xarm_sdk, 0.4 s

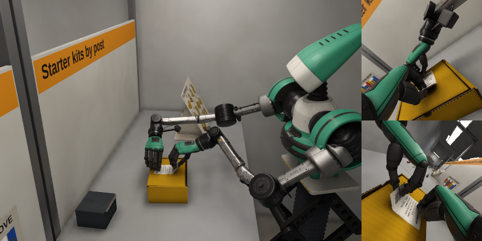R 612 -144 89, 6 38 -92, 4 92 38, 0, tips 15 48 122, 21 54 127, 4 48 124, -12 51 122, -28 53 109. L 534 -143 105, 37 -4 -93, -92 11 -37, 2, tips 16 -36 124, 20 -53 125, 4 -54 125, -12 -50 119, -28 -52 109. Base. Camera 648 1073 809, -10 -92 -38, -99 11 0
right.set_servo_cartesian([612.1, -144.3, 89.5, 157.4, 2.5, 176.6])
right.set_gripper_position(0)
right.move_thumb(15.0, 47.9, 121.8)
right.move_index(20.6, 54.0, 126.6)
right.move_middle(4.2, 48.4, 123.9)
right.move_ring(-12.4, 51.1, 121.7)
right.move_little(-27.6, 52.6, 109.3)
left.set_servo_cartesian([534.2, -142.6, 105.3, -158.2, 0.1, -96.9])
left.set_gripper_position(21)
left.move_thumb(15.7, -36.0, 123.7)
left.move_index(19.8, -53.0, 125.0)
left.move_middle(3.9, -53.7, 125.0)
left.move_ring(-12.2, -49.6, 119.5)
left.move_little(-27.6, -51.7, 108.9)
base.move(0.0, 0.0, 0.0)

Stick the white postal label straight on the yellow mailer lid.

right.set_servo_cartesian([612.8, -145.7, 84.1, 157.7, 2.3, 176.5])
right.move_thumb(17.4, 59.4, 116.9)
right.move_index(19.6, 39.4, 121.0)
right.move_middle(4.6, 45.4, 122.7)
right.move_little(-27.0, 53.0, 109.4)
left.set_servo_cartesian([535.3, -143.3, 105.9, -158.2, 0.0, -96.9])
left.set_gripper_position(306)
left.move_thumb(14.9, -16.7, 122.9)
left.move_index(20.8, -67.2, 124.9)
left.move_middle(3.9, -66.7, 125.0)
left.move_ring(-12.2, -67.3, 121.4)
left.move_little(-27.6, -69.7, 108.9)
